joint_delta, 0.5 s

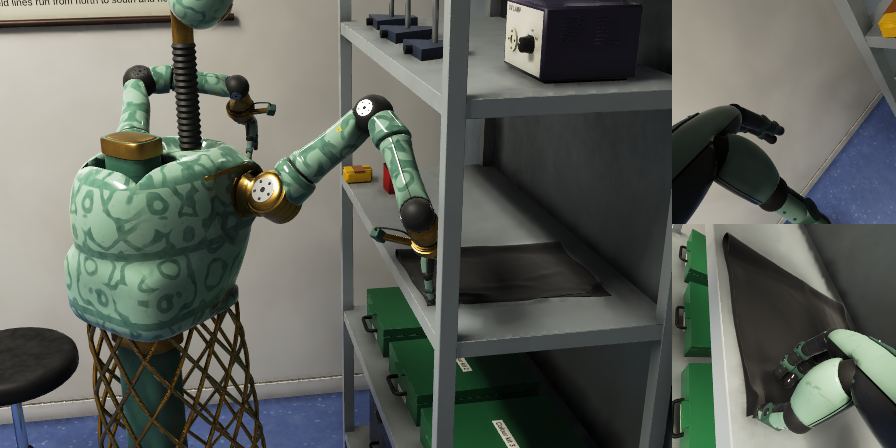R joints 146 33 -89 111 -101 75 39, 188 -461 22, 1 1 -100, 100 0 1, 28, tips 12 19 104, 18 60 105, 4 60 105. L joints 139 37 51 100 88 77 -90, 458 210 117, 0 0 -100, -82 -57 0, 81, tips 13 10 103, 18 -89 104, 3 -89 105. Torso joints 663. Camera -1054 -1148 665, 76 55 -34, 59 -81 -1

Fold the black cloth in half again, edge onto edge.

R492520522498516483484473t503523493i499487497m500493498 L498497501497501500500500
